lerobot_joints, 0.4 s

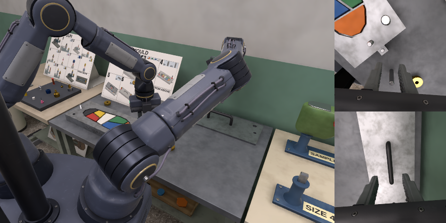R joints 28 59 41 41 -54 87 -74, 630 -395 933, 0 1 -100, 96 -29 0, 44. L joints -57 58 -23 87 5 51 69, 409 -113 889, 0 1 -100, 51 -86 0, 30. Torso joints 505. Base. Camera -252 -375 1391, 82 22 -53, 27 -96 1
{"right_j1.pos": 27.8, "right_j2.pos": 59.0, "right_j3.pos": 41.1, "right_j4.pos": 41.3, "right_j5.pos": -54.1, "right_j6.pos": 87.1, "right_j7.pos": -74.4, "right_grip.pos": 40, "left_j1.pos": -57.4, "left_j2.pos": 57.7, "left_j3.pos": -22.9, "left_j4.pos": 87.3, "left_j5.pos": 5.3, "left_j6.pos": 51.2, "left_j7.pos": 68.8, "left_grip.pos": 27, "t1.pos": 505.3, "forward.pos": 0.0, "left.pos": 0.0, "turn_left.pos": 0.0}

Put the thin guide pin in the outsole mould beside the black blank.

{"right_j1.pos": 27.8, "right_j2.pos": 58.8, "right_j3.pos": 41.0, "right_j4.pos": 41.7, "right_j5.pos": -54.1, "right_j6.pos": 86.9, "right_j7.pos": -74.1, "right_grip.pos": 40, "left_j1.pos": -60.5, "left_j2.pos": 57.8, "left_j3.pos": -20.9, "left_j4.pos": 88.3, "left_j5.pos": 4.7, "left_j6.pos": 50.7, "left_j7.pos": 68.1, "left_grip.pos": 27, "t1.pos": 505.3, "forward.pos": -0.1, "left.pos": -0.1, "turn_left.pos": 0.0}
